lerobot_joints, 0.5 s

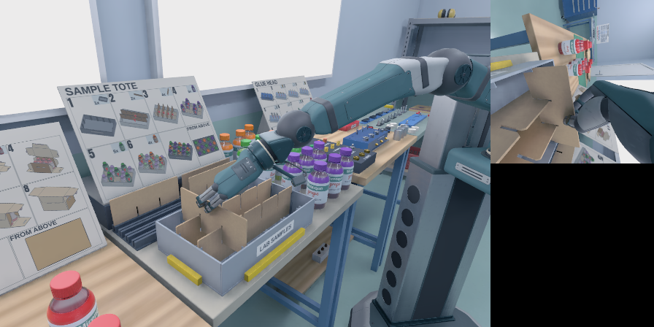R joints 82 63 51 11 -52, 163 -825 94, -40 -51 -76, 73 -68 6, 0, tips 14 42 124, 20 53 125, 3 53 125. Torso joints 610. Base. Camera 717 -837 412, -92 14 -37, 14 99 3
{"j1.pos": 81.7, "j2.pos": 62.8, "j3.pos": 51.0, "j4.pos": 11.0, "j5.pos": -51.5, "grip.pos": 0, "thumb_x.pos": 14.2, "thumb_y.pos": 41.6, "thumb_z.pos": 123.7, "index_x.pos": 19.6, "index_y.pos": 52.9, "index_z.pos": 125.0, "middle_x.pos": 3.3, "middle_y.pos": 53.2, "middle_z.pos": 124.6, "t1.pos": 609.8, "forward.pos": 0.0, "left.pos": 0.0, "turn_left.pos": 0.0}

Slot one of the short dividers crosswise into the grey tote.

{"j1.pos": 81.8, "j2.pos": 63.9, "j3.pos": 51.1, "j4.pos": 9.8, "j5.pos": -51.6, "grip.pos": 0, "thumb_x.pos": 17.3, "thumb_y.pos": 69.7, "thumb_z.pos": 109.7, "index_x.pos": 19.7, "index_y.pos": 32.0, "index_z.pos": 114.2, "middle_x.pos": 5.2, "middle_y.pos": 44.0, "middle_z.pos": 119.9, "t1.pos": 609.7, "forward.pos": -0.1, "left.pos": 0.0, "turn_left.pos": 0.0}
